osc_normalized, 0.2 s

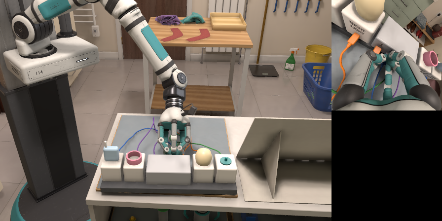R 737 118 917, 57 -54 -62, -79 -56 -24, 4, tips 0 -8 142, 7 -2 142, 3 6 141, -4 15 144, -11 -10 144. Base. Camera 1299 -415 1560, -63 56 -53, 67 75 0

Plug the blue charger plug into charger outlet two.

[0.004, -0.008, 0.004, 0.000, 0.000, 0.000, 0.73, 0.000, 0.000, 0.000, 0.000, 0.000, 0.000, 0.000, 0.000, 0.000, 0.000, 0.000, 0.000, 0.000, 0.000, 0.000, 0.000, 0.000, 0.000]
